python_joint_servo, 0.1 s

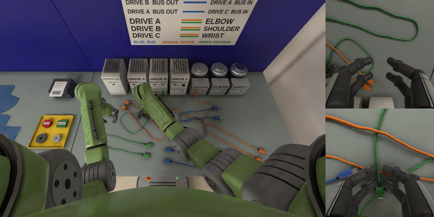R joints -37 16 20 55 143 111 117, 473 90 855, 2 0 -100, 44 90 0, 10, tips 18 -13 147, 18 13 147, -18 13 147, -18 -14 147. L joints 15 -33 67 72 49 -132 -57, 411 288 945, 2 0 -100, 0 100 0, 28, tips 18 22 147, 18 -22 147, -18 -22 147, -18 22 147. Torso joints 821. Base. Head 0 62. Camera 96 1 1649, 47 0 -88, 0 -100 0
right.servo_j([-0.638, 0.286, 0.356, 0.963, 2.497, 1.943, 2.036])
right.gripper.move(0.010)
right.move_thumb(0.018, -0.013, 0.147)
right.move_index(0.018, 0.013, 0.147)
right.move_middle(-0.018, 0.013, 0.147)
right.move_ring(-0.018, -0.014, 0.147)
left.servo_j([0.268, -0.574, 1.169, 1.258, 0.850, -2.308, -0.992])
left.gripper.move(0.028)
left.move_thumb(0.018, 0.022, 0.147)
left.move_index(0.018, -0.022, 0.147)
left.move_middle(-0.018, -0.022, 0.147)
left.move_ring(-0.018, 0.022, 0.147)
torso.move(0.821)
base.move(0.000, 0.000, 0.000)
head.move(0.002, 1.080)

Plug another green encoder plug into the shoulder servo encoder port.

right.servo_j([-0.640, 0.286, 0.351, 0.962, 2.499, 1.932, 2.044])
right.gripper.move(0.001)
right.move_thumb(0.018, -0.008, 0.147)
right.move_index(0.018, 0.008, 0.147)
right.move_middle(-0.018, 0.007, 0.147)
right.move_ring(-0.018, -0.008, 0.147)
left.servo_j([0.269, -0.573, 1.169, 1.256, 0.850, -2.309, -0.992])
